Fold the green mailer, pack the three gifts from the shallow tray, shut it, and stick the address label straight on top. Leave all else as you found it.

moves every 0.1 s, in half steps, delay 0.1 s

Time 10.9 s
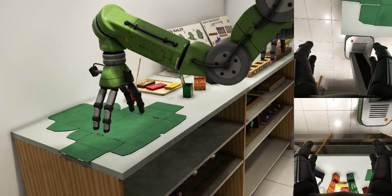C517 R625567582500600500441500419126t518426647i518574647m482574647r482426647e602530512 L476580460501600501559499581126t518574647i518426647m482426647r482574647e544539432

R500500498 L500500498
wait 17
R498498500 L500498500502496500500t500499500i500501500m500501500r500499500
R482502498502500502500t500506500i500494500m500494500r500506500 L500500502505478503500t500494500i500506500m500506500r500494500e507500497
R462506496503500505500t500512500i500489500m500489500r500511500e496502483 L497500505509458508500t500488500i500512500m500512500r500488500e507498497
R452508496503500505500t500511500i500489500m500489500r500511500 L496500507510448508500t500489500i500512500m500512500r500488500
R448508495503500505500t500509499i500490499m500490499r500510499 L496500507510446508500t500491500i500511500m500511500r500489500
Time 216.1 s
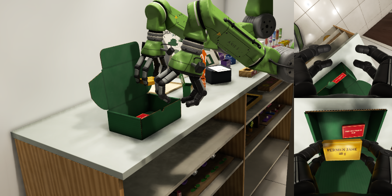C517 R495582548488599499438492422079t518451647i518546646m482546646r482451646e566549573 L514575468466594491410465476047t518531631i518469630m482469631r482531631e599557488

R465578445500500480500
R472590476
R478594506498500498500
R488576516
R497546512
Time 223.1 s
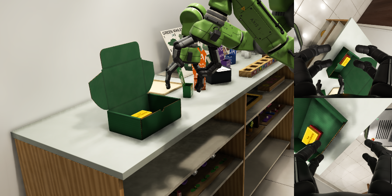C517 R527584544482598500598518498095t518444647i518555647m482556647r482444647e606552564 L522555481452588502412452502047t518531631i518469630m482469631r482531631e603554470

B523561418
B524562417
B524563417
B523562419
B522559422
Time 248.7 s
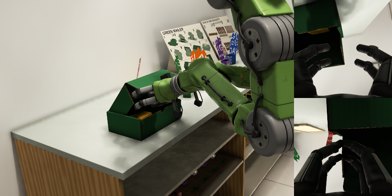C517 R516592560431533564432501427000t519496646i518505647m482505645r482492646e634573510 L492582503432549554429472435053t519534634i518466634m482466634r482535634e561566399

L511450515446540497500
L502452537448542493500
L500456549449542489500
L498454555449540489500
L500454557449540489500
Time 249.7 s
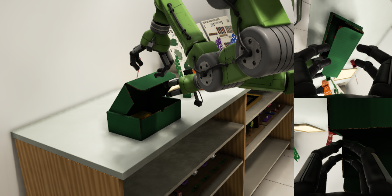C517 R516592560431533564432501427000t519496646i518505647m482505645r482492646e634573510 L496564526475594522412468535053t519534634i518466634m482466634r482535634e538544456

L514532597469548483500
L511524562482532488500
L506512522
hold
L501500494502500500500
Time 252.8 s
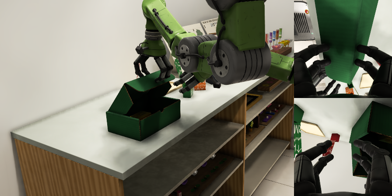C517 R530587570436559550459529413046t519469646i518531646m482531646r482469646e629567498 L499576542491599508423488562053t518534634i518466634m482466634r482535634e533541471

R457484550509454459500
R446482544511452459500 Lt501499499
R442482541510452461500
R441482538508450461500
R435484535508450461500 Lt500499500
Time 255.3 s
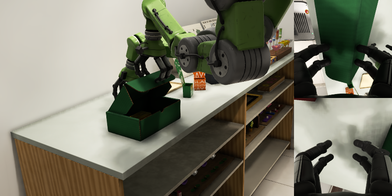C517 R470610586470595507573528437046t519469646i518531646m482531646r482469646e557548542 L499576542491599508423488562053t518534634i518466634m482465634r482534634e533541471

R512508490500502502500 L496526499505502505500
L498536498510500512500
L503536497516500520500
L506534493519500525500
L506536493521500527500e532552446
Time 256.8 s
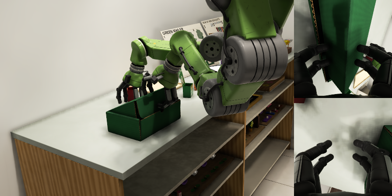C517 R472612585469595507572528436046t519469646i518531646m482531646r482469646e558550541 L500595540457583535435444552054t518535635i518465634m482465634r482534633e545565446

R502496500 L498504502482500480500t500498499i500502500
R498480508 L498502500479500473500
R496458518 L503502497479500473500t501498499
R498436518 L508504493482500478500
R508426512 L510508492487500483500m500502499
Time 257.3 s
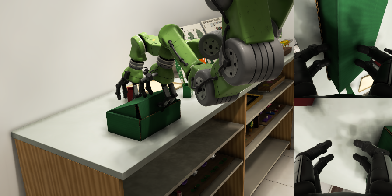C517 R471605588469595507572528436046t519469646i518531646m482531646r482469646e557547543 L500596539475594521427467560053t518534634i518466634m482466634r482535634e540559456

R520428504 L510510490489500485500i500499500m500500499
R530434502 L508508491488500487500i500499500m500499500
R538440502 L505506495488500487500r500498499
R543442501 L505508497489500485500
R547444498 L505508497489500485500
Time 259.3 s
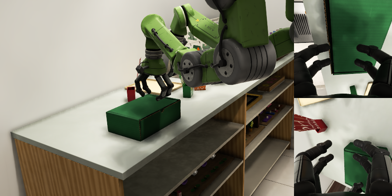C517 R513578583462587532567550444046t519469646i518531646m482531646r482469646e594556522 L495589537490599509423487563053t519535634i518466634m482466634r482535634e533550465

R559502490516506520500 L399480493508500510500
R559504490518506520500 L403482496508500510500
R561504491518508520500 L405482496508500512500
R563504491518508520500 L405484496508500512500
R544502493512504513500 L434490494
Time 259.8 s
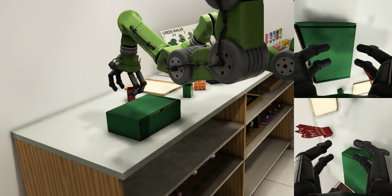C517 R529579582450573547553569450046t519469646i518531646m482531646r482469646e616563507 L469585536482597515425477562053t519535634i518466634m482466634r482534634e523548468

R519500496505502505500 L472496496
L496500499502500502500
hold
hold
hold
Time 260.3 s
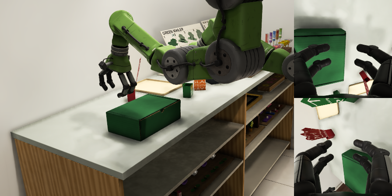C517 R531579581449571549551571451046t519469646i518531646m482531646r482469646e618563504 L465585536481597516425475561053t519535634i518466634m482466634r482534634e522548468

hold
L502496498
hold
L502498498
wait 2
B500498500
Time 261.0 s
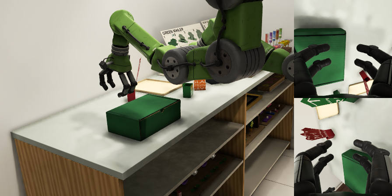C517 R531579581449571549551571451046t519469646i518531646m482531646r482469646e618563504 L465584536480597516425474561053t519535634i518466634m482466634r482534634e522548468

B500492500
B500482500
B500471500
B499461500
B499452500
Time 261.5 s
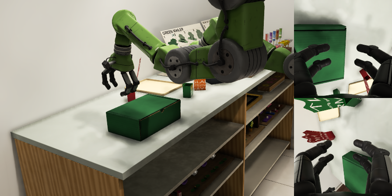C517 R535578587449571550551571451046t519469646i518531646m482531646r482469646e625563513 L470584542481597517425474561053t519535634i518466634m482466634r482534634e529548477

B499445500
R504500501 B500440501
B500438501
B499437500
B499439500
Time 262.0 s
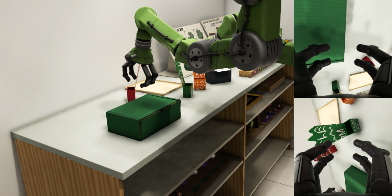C517 R554579612449571549551571451046t519469646i518531646m482531646r482469646e644563537 L489584566480597516425474561053t519535634i518466634m482466634r482534634e548548501

B499442500
B500447500
B499453500
B500462500
B500473500
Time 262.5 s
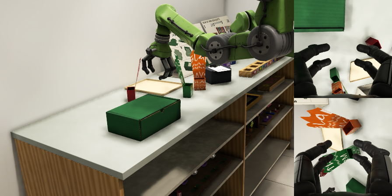C517 R572579634449571549551571451046t519469646i518531646m482531646r482469646e660563558 L506584589480597516425475561053t519535634i518466634m482466634r482534634e564548521

B500484500
hold
hold
hold
hold
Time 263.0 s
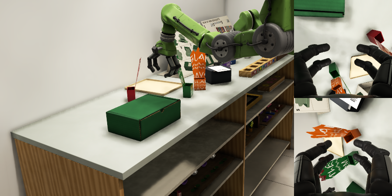C517 R575579638449571549551571451046t519469646i518531646m482531646r482469646e662563561 L509584592480597516425474561053t519535634i518466634m482466634r482534634e566548525

hold
R522512505515518507500i500499500m500499500r500501500
R538524504532534515500t500504500i500495500m500495500r500505500
R547530500541540521500
R547528498542542521500t500504500i500495500m500495500r500505500
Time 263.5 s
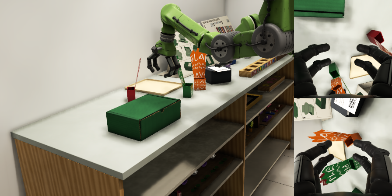C517 R580582639454560566539580454042t519471646i518529646m482529646r482471646e673565557 L509584593480597516425475561053t519535634i518466634m482466634r482534634e566548525

R545530499541542521500t500501500i500499500m500499500r500501500
R540530504541542521500t500508498i500487497m500487497r500513497
R541536511543542519500t500501500i500499500m500498500r500502500
R539540517541540519500t500507498i500489497m500489497r500511497
R528554533534530515500t500499501i500505501m500504501r500496501
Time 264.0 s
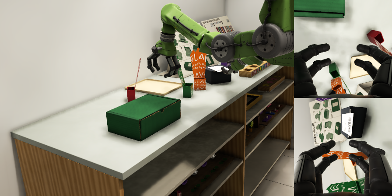C517 R592590641476524594510597478028t519476645i518521645m482521645r482479645e680570563 L509584593480597516425475561053t519535634i518466634m482466634r482534634e566548525

R513562546522520511500t500499501i500504501 L501498496
R505544534511512504500
Rm500503501r500497501
hold
R502498498
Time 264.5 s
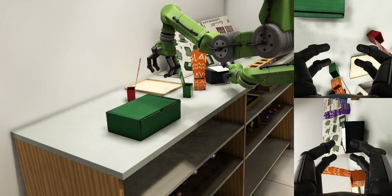C517 R595599648488510599502600490032t519476646i518524646m482524646r482476646e673574563 L509584593480597516425475561053t519535634i518466634m482466634r482534634e566548525

R501500504
R496508536
R492516568
R491514570
R493508550
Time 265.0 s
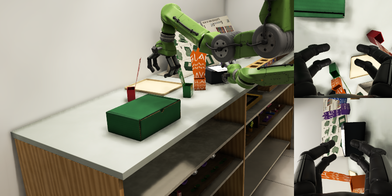C517 R594602658488510599502600491032t519476646i518524646m482524646r482476647e666576562 L509584593480597516425474561053t519535634i518466634m482466634r482534634e566548525

R497504524498498502500
hold
R502498498500500500500
hold
hold
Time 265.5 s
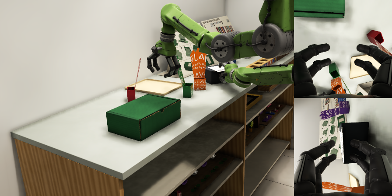C517 R593603662487510599502599490032t519476646i518524646m482524646r482476647e664576562 L509584593480597516425474561053t519535634i518466634m482466634r482534634e566548525

hold
hold
Rt500504500i500496500m500495500r500505500
hold
Rt500504500i500496500m500495500r500505500
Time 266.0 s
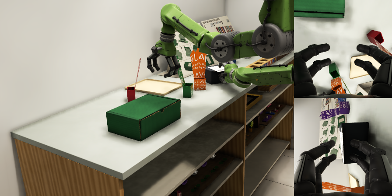C517 R593603662488510599502599490028t519478646i518522646m482522647r482478647e664576562 L509584593480597516425475561053t519535634i518466634m482466634r482534634e566548525

R500498498t500504500i500496500m500495500r500505500
Rt500504500i500496500m500495500r500505500
Rt500504500i500496500m500495500r500505500
Rt500504500i500496500m500495500r500505500
Rt500504500i500496500m500495500r500505500
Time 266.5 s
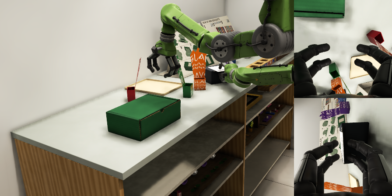C517 R593603662488510599502599490016t519484646i518517646m482515647r482485647e664576562 L509584593480597516425475561053t519535634i518466634m482466634r482534634e566548525

Rt500504500i500496500m500495500r500505500
Rt500504500i500496500m500495500r500505500
Rt500504500i500496500m500495500r500505500
Rt500504500i500496500m500495500r500505500
Rt500504500i500496500m500496500r500504500
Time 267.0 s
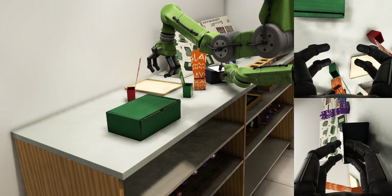C517 R593603662488510599502599490004t519491646i518511646m482508647r482492647e664576562 L509584593480597516425475561053t519535634i518466634m482466634r482534634e566548525

Rt500504501i500496501m500499500r500501500
Rt500504500i500496500
Rt500501499i500499499m500496498r500504498
Rt500508495i500487493m500484492r500516492
Rt500516491i500476486m500473485r500527485
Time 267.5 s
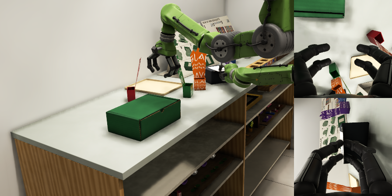C517 R593602662488510599502599490000t519494647i518508647m482507647r482493647e664576562 L509584593480597516425474561053t519535634i518466634m482466634r482534634e566548525

Rt500521487i500470481m500467479r500532479
Rt500520488i500472482m500468480
Rm500469480r500531480
hold
R500494498
R500484498
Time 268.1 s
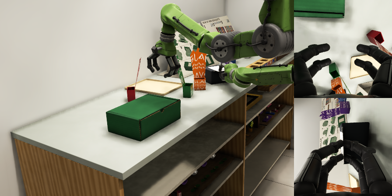C517 R593602663487510599502599490000t519495645i518506645m482505646r482495646e664576562 L509584593480597516425475561053t519535634i518466634m482466634r482534634e566548525

R500474500
R500472502
R500468502
R500462502
R502458502
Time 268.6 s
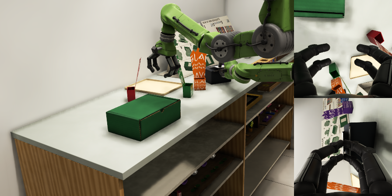C517 R593596663487510599502599490000t519496645i518506645m482505646r482495646e665575562 L509584593480597516425475561053t519535634i518466634m482466634r482534634e566548525

R503458505
R501466504
hold
R502494498
hold
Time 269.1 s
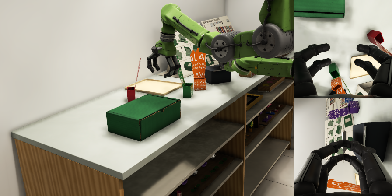C517 R593589664487510599502599490000t519496645i518506645m482505646r482495646e665574562 L509584593480597516425475561053t519535634i518466634m482466634r482534634e566548525

hold
R509476467496498499500
R518456434490498498500
R524456415489496496500
R525468411489498496500
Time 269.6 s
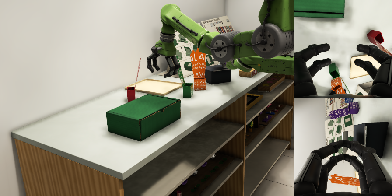C517 R595583656486515598503599485000t519496645i518506645m482505646r482495646e674571560 L509584593481597516425475561053t519535634i518466634m482466634r482534634e566548525

R527478410491498496500
R526484416492498498500
R518492446
R507496479498500500500
hold
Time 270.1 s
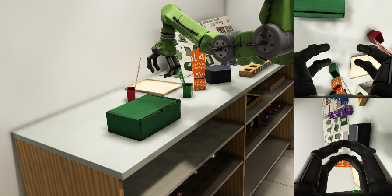C517 R600579638485522596506598479000t519496645i518506645m482505646r482495646e685566564 L509584593480597516425475561053t519535634i518466634m482466634r482534634e566548525

hold
hold
hold
hold
R501500496
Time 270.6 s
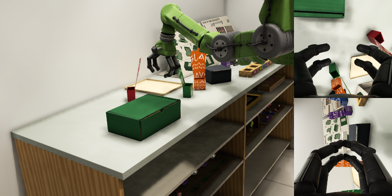C517 R600579638485522596506597478000t519496645i518506645m482505646r482495646e685566564 L509584593480597516425474561053t519535634i518466634m482466634r482534634e566548525

hold
hold
hold
B500503500
B500510499
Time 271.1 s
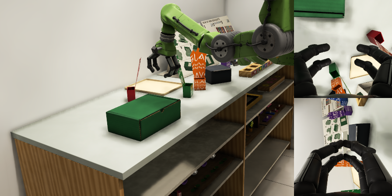C517 R600579637485522596506597478000t519496645i518506645m482505646r482495646e685566564 L509584593480597516425475561053t519535634i518466634m482466634r482534634e566548524

B500520498
B500531498
B500541497
B500550496
B500557496
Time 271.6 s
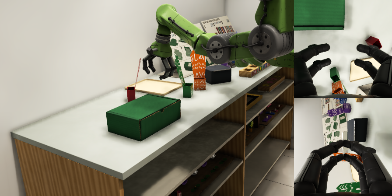C517 R593579626486522596506597478000t519496645i518506645m482505646r482495646e675566551 L501584582480597516426475562053t519535634i518466634m482466634r482534634e556548511

B499563496
B499565495
B500567494
B500567495
B500566495
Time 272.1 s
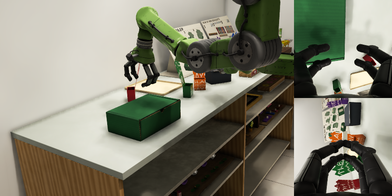C517 R575579600487522597505597478000t519496645i518506645m482505646r482495646e655566523 L482584558481597517427474563053t519535634i518466634m482466634r482534634e535548486

B500562495
B500556496
B500549497
B500540497
B500531497
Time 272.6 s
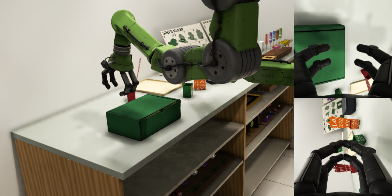C517 R557579577489522597505598478000t519496645i518506645m482505646r482495646e639566500 L464584536481597517427474564053t519535634i518466634m482466634r482534634e518548465

B500519498
B500509500
hold
hold
hold
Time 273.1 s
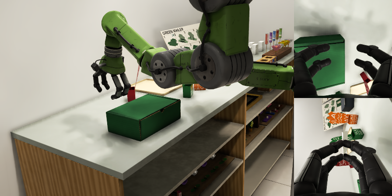C517 R554579572489522597505597478000t519496645i518506645m482505646r482495646e636566496 L461584532481597517428475564053t519535634i518466634m482466634r482534634e515548462

hold
hold
R463498474498486498500 L499502506
R428498454495470497500 L503506517500498500500
R413500447493462496500 L503506525500496500500
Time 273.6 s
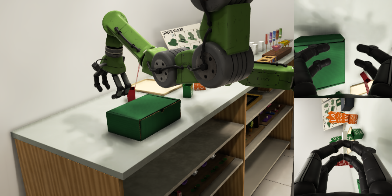C517 R549579569483523596507597478000t519496645i518506645m482505646r482495646e635566499 L461585533481597517428475564053t519535634i518466634m482466634r482534634e514548463

R415504447493462494500 L501504525
R416504445495462495500 L500502520502498500500
R414502443495460497500 L500504518502498500500
R413502440493460496500 L502504519500496500500
R411502440493462496500 L504502519
